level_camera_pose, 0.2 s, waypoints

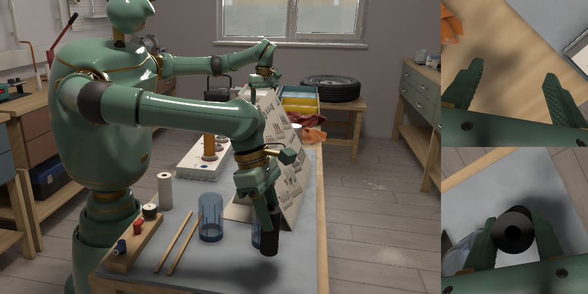R 103 406 648, 30 94 -17, -48 0 -87, 36. L 168 373 1438, 0 100 0, -96 0 -27, 68. Base. Camera 539, 0 36 93, 100 0 0
R526601412530594483452500413036 L542593609500600500404500473068 B500500500

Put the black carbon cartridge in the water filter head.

R526593412530594483452500413028 L548591608500600500404500473068
